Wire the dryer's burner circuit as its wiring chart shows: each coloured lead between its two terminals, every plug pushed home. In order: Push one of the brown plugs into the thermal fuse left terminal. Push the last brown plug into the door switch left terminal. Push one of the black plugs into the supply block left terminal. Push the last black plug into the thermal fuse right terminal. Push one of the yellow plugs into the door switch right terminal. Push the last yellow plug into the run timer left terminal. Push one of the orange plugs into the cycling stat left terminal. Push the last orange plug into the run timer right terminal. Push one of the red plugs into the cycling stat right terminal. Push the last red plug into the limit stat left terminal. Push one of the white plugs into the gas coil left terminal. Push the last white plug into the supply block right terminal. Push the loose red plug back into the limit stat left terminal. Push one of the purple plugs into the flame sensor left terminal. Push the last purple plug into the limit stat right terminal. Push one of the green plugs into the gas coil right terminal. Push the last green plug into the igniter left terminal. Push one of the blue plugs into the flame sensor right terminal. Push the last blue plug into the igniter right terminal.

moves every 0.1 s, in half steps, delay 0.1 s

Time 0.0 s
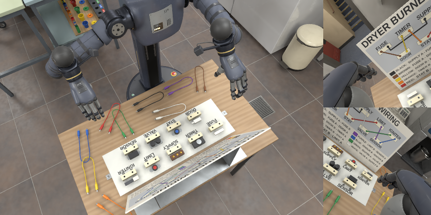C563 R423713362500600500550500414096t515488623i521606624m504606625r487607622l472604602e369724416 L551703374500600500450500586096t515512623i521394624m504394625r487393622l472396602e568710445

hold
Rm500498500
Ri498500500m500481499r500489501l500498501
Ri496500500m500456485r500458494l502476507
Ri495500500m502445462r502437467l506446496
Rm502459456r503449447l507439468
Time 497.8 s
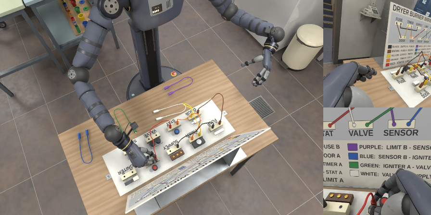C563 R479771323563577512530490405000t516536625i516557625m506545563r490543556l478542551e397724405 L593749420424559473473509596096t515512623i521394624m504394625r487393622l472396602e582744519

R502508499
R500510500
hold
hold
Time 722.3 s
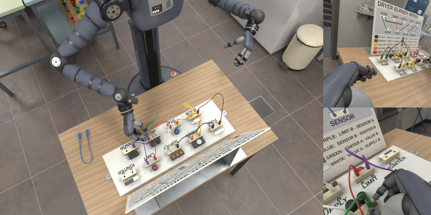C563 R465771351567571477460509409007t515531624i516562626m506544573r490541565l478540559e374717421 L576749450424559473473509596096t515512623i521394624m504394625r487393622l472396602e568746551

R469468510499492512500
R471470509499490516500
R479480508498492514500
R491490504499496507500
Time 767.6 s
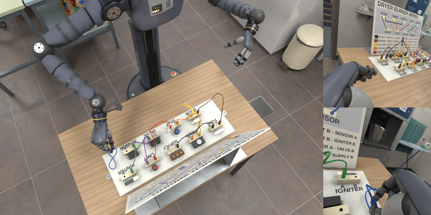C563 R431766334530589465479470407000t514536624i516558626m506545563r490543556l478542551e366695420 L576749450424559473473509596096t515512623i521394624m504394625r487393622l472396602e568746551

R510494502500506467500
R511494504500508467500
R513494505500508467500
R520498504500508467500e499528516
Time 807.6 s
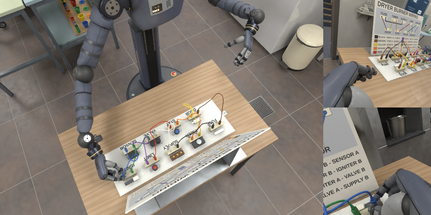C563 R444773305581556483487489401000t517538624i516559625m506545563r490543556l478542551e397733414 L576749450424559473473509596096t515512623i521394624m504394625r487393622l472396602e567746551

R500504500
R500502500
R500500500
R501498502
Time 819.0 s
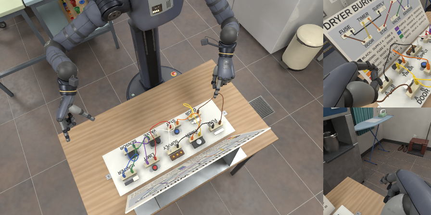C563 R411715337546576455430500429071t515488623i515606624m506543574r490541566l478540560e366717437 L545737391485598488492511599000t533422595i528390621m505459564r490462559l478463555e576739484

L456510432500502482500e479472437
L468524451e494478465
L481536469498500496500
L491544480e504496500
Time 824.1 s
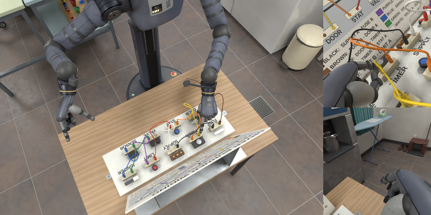C563 R411715337546576455430500429071t515488623i515606624m506543574r490541566l478540560e366717437 L535773370491598484493516599000t533422595i529387621m505459564r490462559l478463555e566740477

hold
Li500506502
Li499507502
L504506503
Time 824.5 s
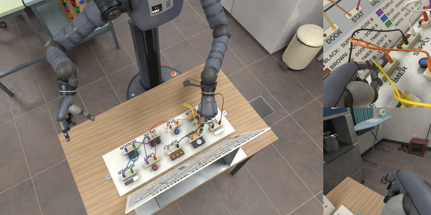C563 R411715337546576455430500429071t515488623i515606624m506543574r490541566l478540560e366717437 L535772370491598483493516598000t533422595i529389621m505459564r490462559l478463555e566740477

L504508505
L506508504i500506502
hold
L504506503i499507503
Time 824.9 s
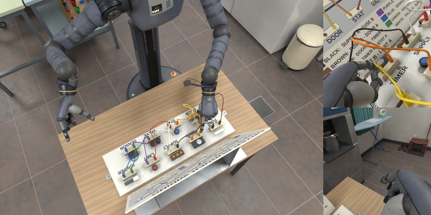C563 R411715338546576455430500429071t515488623i515606624m506543574r490541566l478540560e366717437 L536773370491598483494516598000t533422595i529389621m505459564r490462559l478463555e567740477

Li499507503
L501506502
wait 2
L502506499
Li499508502
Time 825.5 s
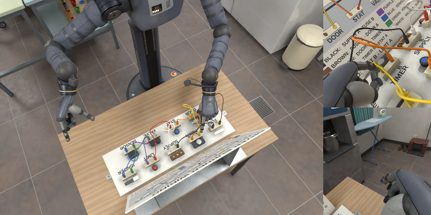C563 R411715337546576455430500429071t515488623i515606624m506543574r490541566l478540560e366717437 L536773370491598483494516598000t533422595i529390621m505459564r490462559l478463555e567740477

L501508497
Li498507502
hold
hold
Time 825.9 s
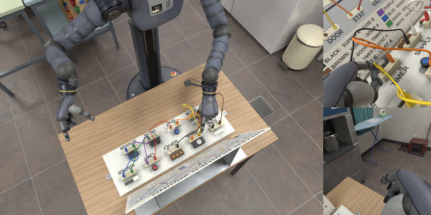C563 R411715338546576455430500429071t515488623i515606624m506543574r490541566l478540560e366717437 L536772370491598483494517598000t533422595i529391621m505459564r490462559l478463555e567740477

hold
L500508500
Li499506502
L499508498
Li500505502
hold
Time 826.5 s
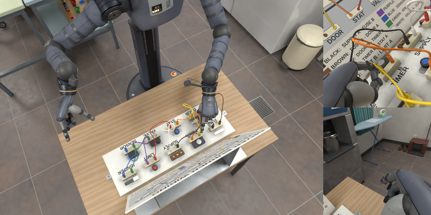C563 R411715338546576455430500429071t515488623i515606624m506543574r490541566l478540560e366717437 L536772369491598483494517598000t533422595i528391622m505459564r490462559l478463555e566740476

hold
Li500505502
hold
L501504502
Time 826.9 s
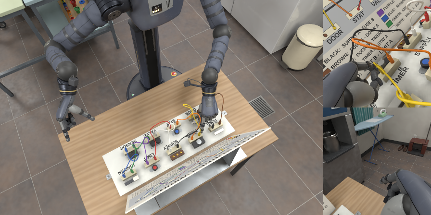C563 R411715338546576455430500429071t515488623i515606624m506543574r490541566l478540560e366717437 L536772369491598483494517598000t533422595i528391622m505459564r490462559l478463555e566740476

L501502502
L501498502
L501496502i500504501
L502490504
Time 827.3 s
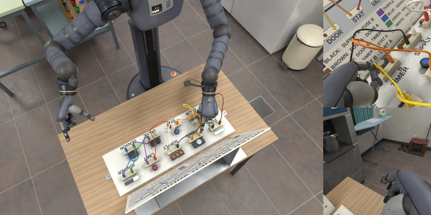C563 R411715337546576455430500429071t515488623i515606624m506543574r490541566l478540560e366717437 L536772370491598484494515599000t533422595i528393623m505459564r490462559l478463555e567740476

L501486506
L499482507i500498499
L499480507i500496499
L499480507i500496499
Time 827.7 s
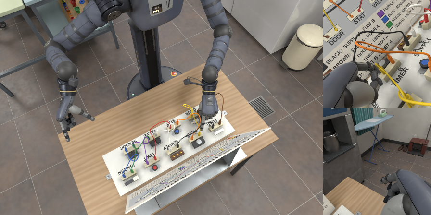C563 R411715337546576455430500429071t515488623i515606624m506543574r490541566l478540560e366717437 L536768371491598485494515599000t533422595i528393622m505459564r490462559l478463555e568739476

L499484507
hold
L500498500
hold
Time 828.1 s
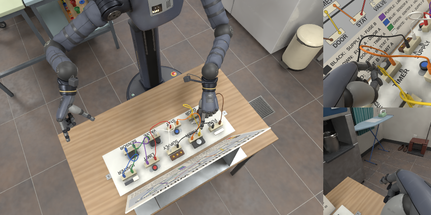C563 R411715337546576455430500429071t515488623i515606624m506543574r490541566l478540560e366717437 L536766372491598485494515599000t533422595i529391622m505459564r490462559l478463555e568739477

hold
L501492502
L502482504e513492498
L505474506
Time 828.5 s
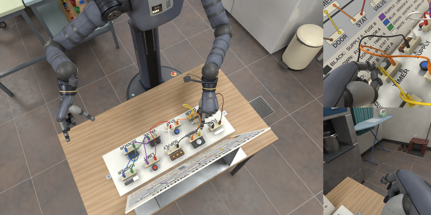C563 R411715337546576455430500429071t515488623i515606624m506543574r490541566l478540560e366717437 L536765372491598485494515599000t533422595i529391622m505459564r490462559l478463555e569738476

L504468509
L503464512
L504464513
L505462515
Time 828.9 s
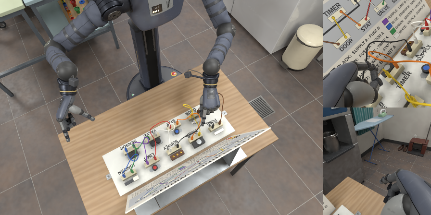C563 R411715337546576455430500429071t515488623i515606624m506543574r490541566l478540560e366717437 L537758374491598485494515599000t533422595i529390622m505459564r490462559l478463555e572737476

L503458516
L506452517
L508446516
L506442517
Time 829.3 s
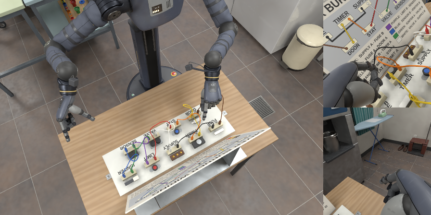C563 R411715337546576455430500429071t515488623i515606624m506543574r490541566l478540560e366717437 L538749378491598484494515599000t533422595i529390622m505459564r490462559l478463555e575735476

L503444521
L513454532500500504500
L526466545500500509500
L537478558499498512500
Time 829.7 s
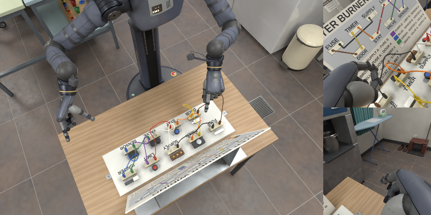C563 R411716337546576455430501429071t515488623i515606624m506543574r490541566l478540560e366717437 L540738383489598484493515599000t533422595i529390622m505459564r490462559l478463555e579733478

L542484569500498513500
L545486576501498515500
L546486578499498516500
L547492580498498519500
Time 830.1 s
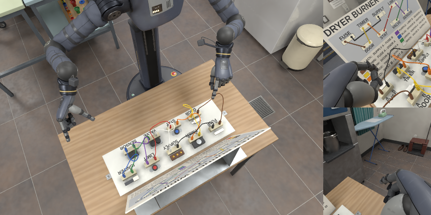C563 R411715337546576455430500429071t515488623i515606624m506543574r490541566l478540560e366717437 L548734398480596483490515598000t533422595i528390622m505459564r490462559l478463555e587735494

L549498579499498521500
L550500576500498522500
L546498573499498525500
L540500565500498522500
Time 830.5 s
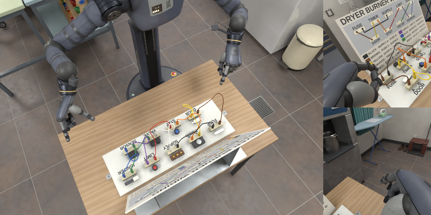C563 R411715337546576455430500429071t515488623i515606624m506543574r490541566l478540560e366717437 L558733414465592481486515598000t533422595i528390622m505459564r490462559l478463555e592735516

L531500556500500518500
L525502543500500513500
L519504531498498510500e504486549
L510502515
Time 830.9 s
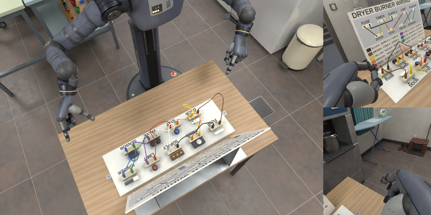C563 R411715337546576455430500429071t515488623i515606624m506543574r490541566l478540560e366717437 L564733426455587480483514598000t533422595i528390622m505459564r490462559l478463555e593733530

L503502505501500502500
hold
hold
hold
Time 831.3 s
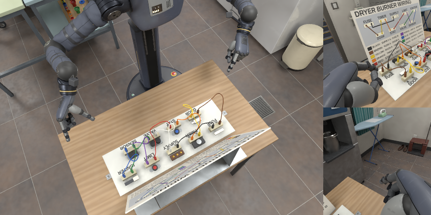C563 R411715337546576455430500429071t515488623i515606624m506543574r490541566l478540560e366717437 L565734427453586480483514598000t533422595i528390622m505459564r490462559l478463555e594732532

Lt499506508i499500500m500501504r500501501
Lt497528524i497501501m500501522r500504512l501502504
Lt491556531i494503502m499474553r499492544l501501528
Lt485577521i494505503m499441555r497457561l498477550
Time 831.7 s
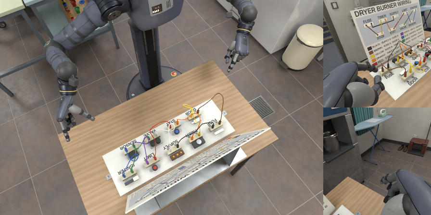C563 R411715337546576455430500429071t515488623i515606624m506543574r490541566l478540560e366717437 L565734427453586480483514598007t530447617i525391623m505460590r490467575l479466563e594732531

Lt487556508i496503501m499442536r498430547l493439544
Lt490538497r498438518l493437520
Lt495517496i499500500m500482500l497456497
Lm500489499r500489498
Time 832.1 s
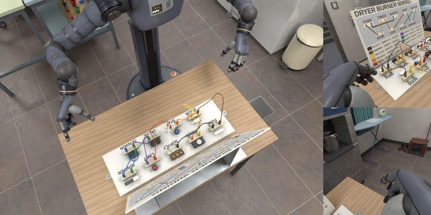C563 R411715337546576455430500429071t515488623i515606624m506543574r490541566l478540560e366717437 L565734427453586480483514598096t516508624i521394624m504401626r487396622l472403606e594732531

Ll500493497
Ll500497498
hold
hold
